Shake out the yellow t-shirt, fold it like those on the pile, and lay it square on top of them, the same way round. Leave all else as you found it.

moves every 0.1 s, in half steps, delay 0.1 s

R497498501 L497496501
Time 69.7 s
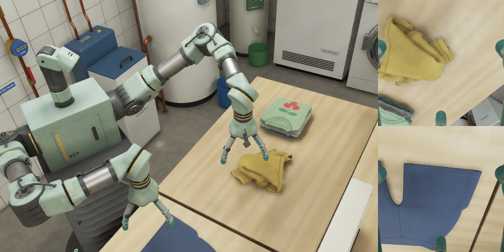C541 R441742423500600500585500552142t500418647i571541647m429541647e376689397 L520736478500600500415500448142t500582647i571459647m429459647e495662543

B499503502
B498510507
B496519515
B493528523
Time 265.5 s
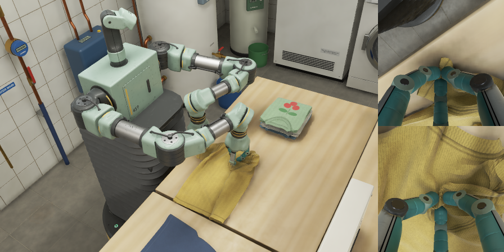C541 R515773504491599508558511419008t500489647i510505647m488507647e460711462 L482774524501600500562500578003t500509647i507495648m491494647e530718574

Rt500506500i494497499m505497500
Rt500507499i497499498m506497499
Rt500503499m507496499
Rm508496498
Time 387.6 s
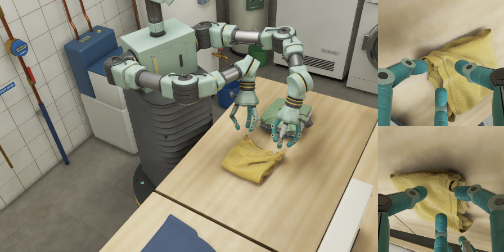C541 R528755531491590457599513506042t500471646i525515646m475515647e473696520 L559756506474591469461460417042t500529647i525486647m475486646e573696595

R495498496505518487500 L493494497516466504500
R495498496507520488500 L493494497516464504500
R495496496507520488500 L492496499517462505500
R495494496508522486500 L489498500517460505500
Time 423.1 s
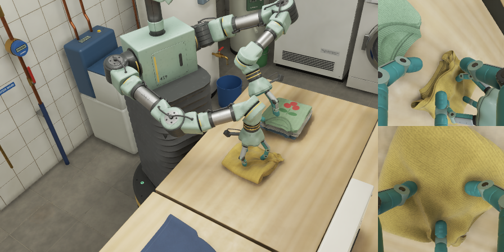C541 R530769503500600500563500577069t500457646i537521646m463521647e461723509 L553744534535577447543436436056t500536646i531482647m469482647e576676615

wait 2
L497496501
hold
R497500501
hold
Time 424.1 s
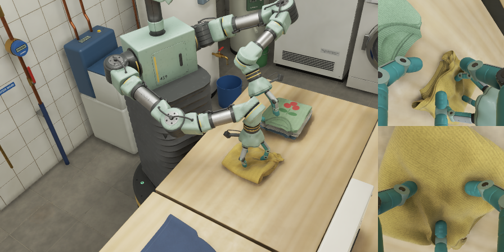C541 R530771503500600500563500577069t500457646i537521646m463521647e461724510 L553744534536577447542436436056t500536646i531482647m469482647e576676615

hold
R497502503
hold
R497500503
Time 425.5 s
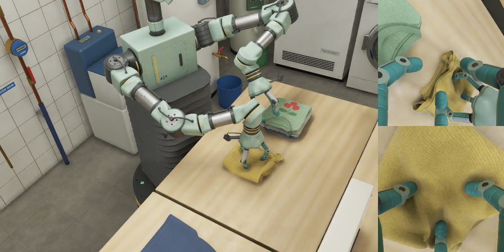C541 R530772503500600500551500586069t500457646i537522646m463521647e461726510 L553744534536577447542436436056t500536646i531482647m469482647e576676615

R496500500500474500500
R497498501500472500500i501500501m499501500
R497498501500472500500
R495500502500470500500i501499501
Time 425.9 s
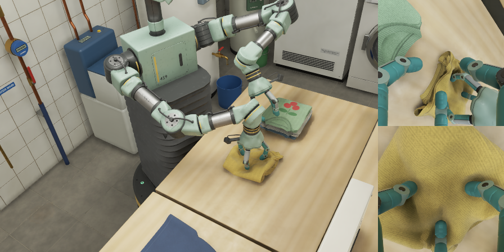C541 R530772503500600500539500592070t500457646i537522646m463521647e461726510 L553744534536577447542436436056t500536646i531482647m469482647e576676615

R495500502500470500500
R495500502501468498500i501499500
R496500500501468498500
R496500500498466499500
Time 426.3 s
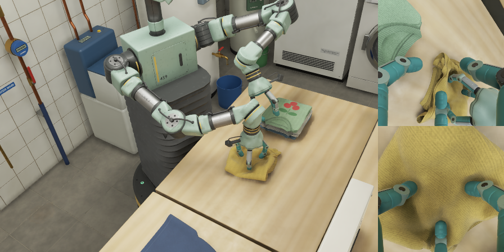C541 R530773503500600501521500598070t500457646i537522647m462522647e461727511 L553744534536577447542436436056t500536646i531482647m469482647e576676615

R496498500498466499500
R497498503498466499500
R495500502500468500500i502499500m501500500
R495500502500468500500
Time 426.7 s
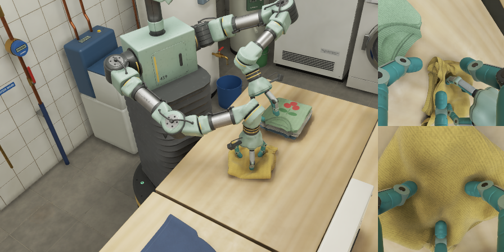C541 R529773503500600500500500600070t500457646i537522647m462522647e461728511 L553744534536577447542436436056t500536646i531482647m469482647e576676615

R495500502500468500500
R497500503501468498500
R497500503501468498500i502499500
R496500500501468498500
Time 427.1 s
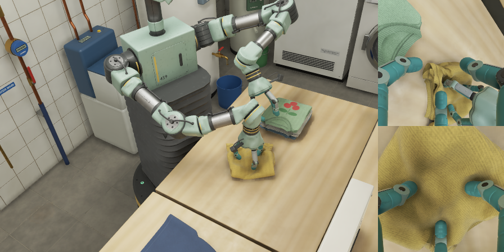C541 R529773503500600500480500598069t500457646i537522646m463521646e461729511 L553744534536577447542436436056t500536646i531482647m469482647e576676615

R496500500498470499500
R496500500498472499500t500500501
R497498503500474500500
R497498503500476500500
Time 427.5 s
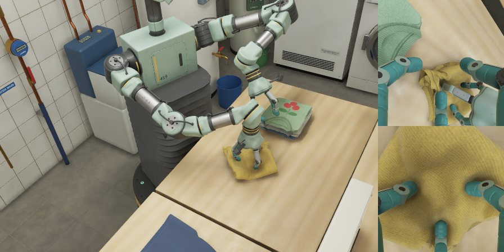C541 R529773503500600500462500593069t500457647i537522646m463521646e461730512 L553744534536577447542436436056t500536646i531482647m469482647e576676615

R497500503501476498500m500501501
R495500502501478498500i502499501
R496500500500480500500
R496500500500484500500m499501500
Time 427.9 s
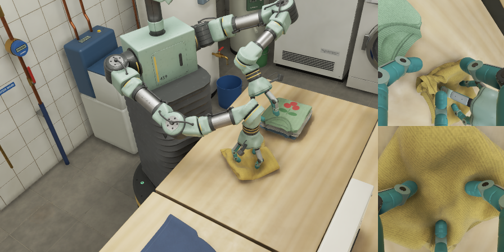C541 R529773504500600501449499586069t500457647i537521646m463521647e461730512 L553744534536577447542436436056t500536646i531482647m469482647e576676615

R497500501498488499500
Rt500500499
R496500500
Rt500499499
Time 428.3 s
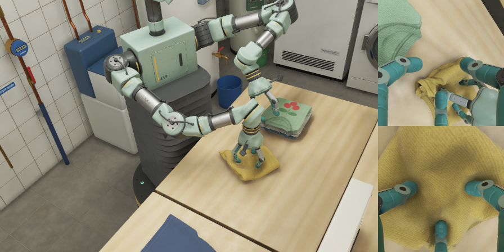C541 R529773504500600500442500581070t500457647i537522647m463522647e461730512 L553744534536577447542436436056t500536646i531482647m469482647e576676615

hold
Rm499501499
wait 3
B499499501
Rt500500501 B498498502
R496500500501500498500t500501501m500500501 B498497503
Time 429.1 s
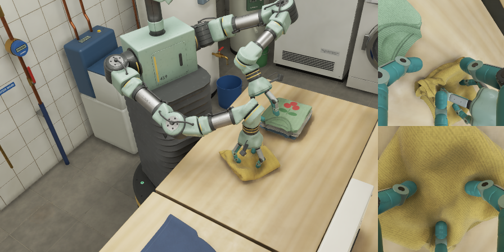C541 R529773504499600500442500581071t500456646i537521647m462522646e461730512 L553744534536577447542436436056t500536646i531482647m469482647e576676615

B497496504
R496500500 B497494505
B496493506
Ri502502501 B495493507
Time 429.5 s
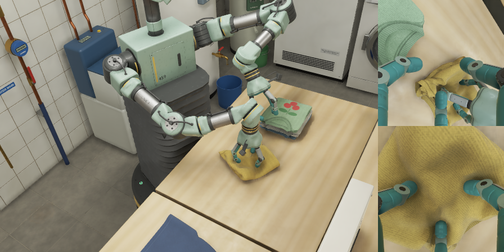C541 R528773505500600500441500580069t500457647i537519647m463522647e460730512 L552744535536577447543436436056t500536646i531482647m469482647e573676617

B495493507
Ri502503501 B495492507
Ri502504501 B494491508
Rt500500499i501504500 B494491508
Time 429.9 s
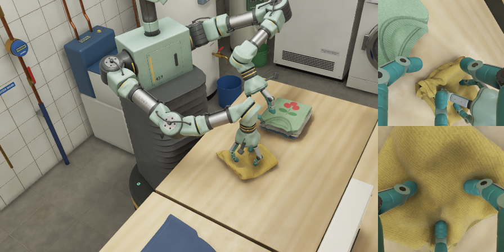C541 R526773506500600500439500579070t500457647i538519647m463522647e458730513 L549744538538577448545436438056t500536646i531482647m469482647e568676620

B494491508
Ri501504500 B494491508
B494492509
B495492508
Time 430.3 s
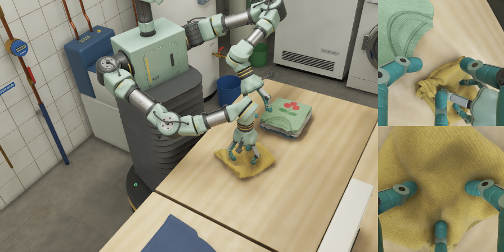C541 R524773508500600500437500578070t500457646i538521647m463522647e456730513 L547744540539577449546436438056t500536646i531482647m469482647e565676622

B495492507
B495492507
Rm500500499 B495493507
B496494506
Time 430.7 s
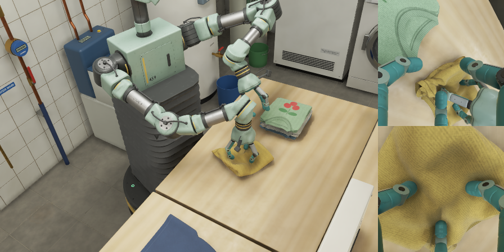C541 R523773510500600500435500576070t500457646i538522646m463522647e454730514 L544744543540577450547436440056t500536646i531482647m469482647e560676625

Rt500500501 B496495505
B497496504
Ri501501501m500500501 B498497503
hold
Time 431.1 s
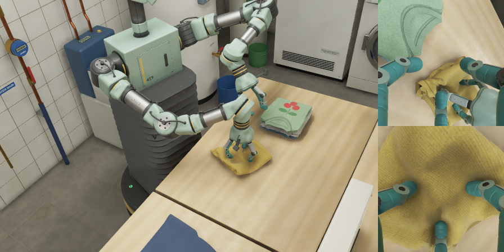C541 R522773512500600500434500575070t500457647i538522646m463521646e453730514 L543744545541577450548436440056t500536646i531482647m469482647e557676627

hold
Rt500501499 B499499501
B499498502
Ri500501500 B499497502
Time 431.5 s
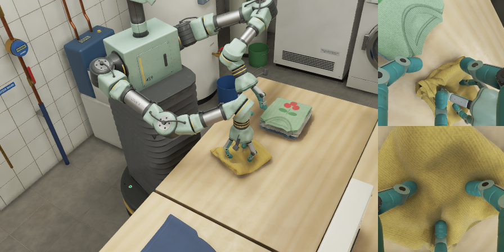C541 R522773512500600500434500575070t500457647i538522647m463521647e453730514 L542744545541577451548436440056t500536646i531482647m469482647e557676628

B498497503
B497496504
B496495505
B496494506
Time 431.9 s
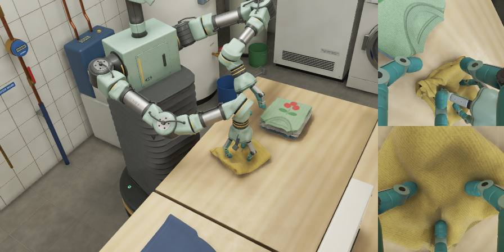C541 R521773513500600500433500574069t500457646i537521647m463521647e452730514 L541744546541577451549436441056t500536646i531482647m469482647e555676629

B495493506
Rt500500501m500501500 B495492507
B495492508
B494491508
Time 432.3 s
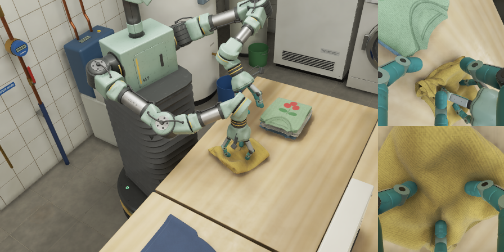C541 R519773514500600500432500573069t500457646i537521647m463521647e450730514 L539744548542577452550436442056t500536646i531482647m469482647e551676631

B494491508
B494491508
B494491508
Rm499501499 B494491508
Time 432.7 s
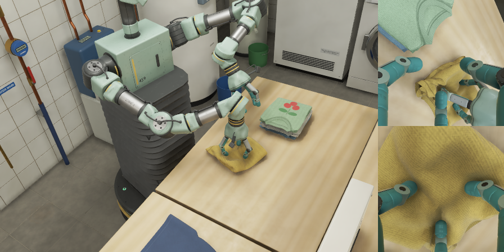C541 R517773516500600500430500571069t500457647i537521647m463521647e448731515 L536744550543577453551436443056t500536646i531482647m469482647e546676634

B494492508
Rt500500499 B495492508
B495493507
Ri501502500 B496493507
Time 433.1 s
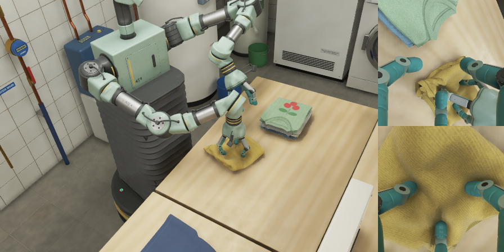C541 R515773518500600500428500570070t500457647i537521647m462522646e446731515 L533744553545577454553436444056t500536646i531482647m469482647e540676637

Rm500500501 B496494506
B497495505
Ri501502501 B497496503
Ri502502501 B498497503
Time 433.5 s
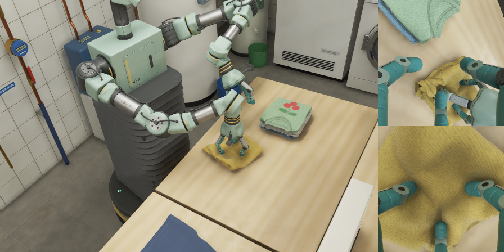C541 R513773519500600500427500568070t500457646i537522646m462522647e445731515 L531744554545577455554436445056t500536646i531482647m469482647e537676638

B498498502
Rm501500500
hold
B500499501
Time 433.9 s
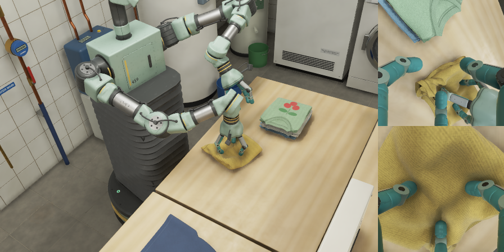C541 R513773520500600500427500568070t500457646i537522647m463521647e444730515 L530744555546577455554436446056t500536646i531482647m469482647e537676639

Ri501501500 B499498502
B498497503
B498497503
Rt500500501 B497496504
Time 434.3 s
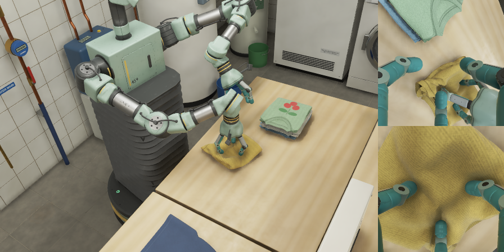C541 R513773520500600500426500568070t500457646i538521646m463521647e444730515 L530744555546577455554436446056t500536646i531482647m469482647e535676639

B497495504
Rm500501500 B496494505
Rt500501500i501502501 B496494506
B495493507
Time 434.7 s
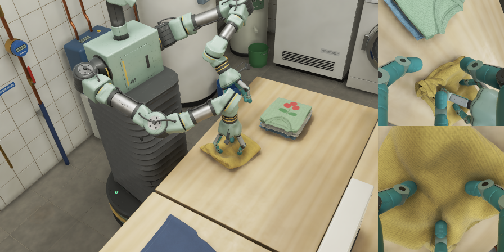C541 R511773521500600500425500567070t500456647i538521646m463521647e443731515 L528744556546577456555436447056t500536646i531482647m469482647e532676641

Rm499501500 B495493507
B495492507
B495492507
Rt500501499 B494491508
